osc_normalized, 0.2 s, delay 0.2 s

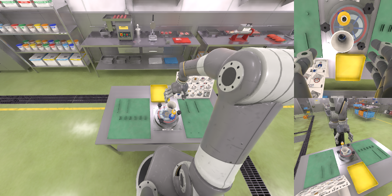R 530 180 286, -1 2 -100, -43 90 2, 120, tips 0 -73 176, 30 70 178, 0 70 178, -30 70 178. Base. Camera 8 187 911, 55 25 -80, 41 -91 0

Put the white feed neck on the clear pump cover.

[-0.144, -0.065, 0.122, 0.000, 0.000, 0.000, -0.58, 0.000, 0.000, 0.000, 0.000, 0.000, 0.000, 0.000, 0.000, 0.000, 0.000, 0.000, 0.000, 0.000, 0.000, 0.000]
